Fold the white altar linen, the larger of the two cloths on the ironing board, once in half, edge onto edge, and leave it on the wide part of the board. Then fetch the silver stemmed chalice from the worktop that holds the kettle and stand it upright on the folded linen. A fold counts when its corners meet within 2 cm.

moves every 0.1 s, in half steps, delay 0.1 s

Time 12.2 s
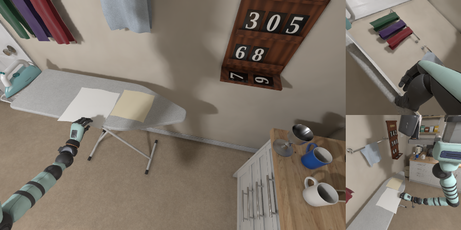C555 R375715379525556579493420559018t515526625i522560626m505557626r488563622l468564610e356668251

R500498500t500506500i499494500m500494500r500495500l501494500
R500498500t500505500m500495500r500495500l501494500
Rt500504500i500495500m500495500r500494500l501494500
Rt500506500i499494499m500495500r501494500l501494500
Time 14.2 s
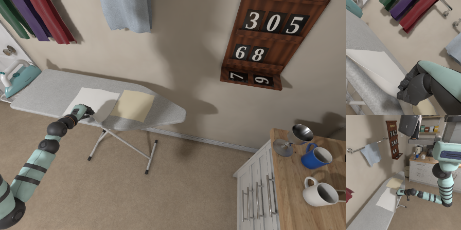C555 R377705390518592533499466594000t515536625i521550625m505549627r489547622l472549610e358676266

R502492520462500506500
R505494520462500506500
R505496520464500505500
R504496523465500507500
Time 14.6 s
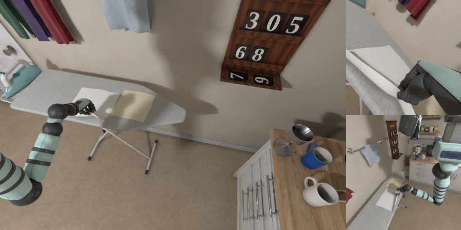C555 R378704394514599507500493600000t515536625i521550626m505549627r489547622l472549610e362681286

R505498525463500508500
R506498526462500506500
R505498529464500505500
R509500534464500505500
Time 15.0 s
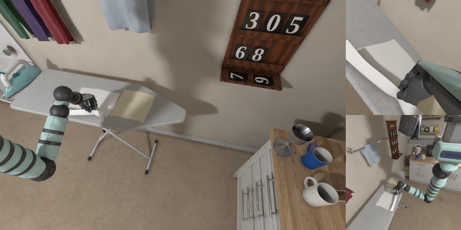C555 R379704399509597480500520598000t515536625i521550626m505549627r489547622l472549610e365681308

R508500542464500505500
R510500552466500506500
R512502560469500506500
R513504566475502505500
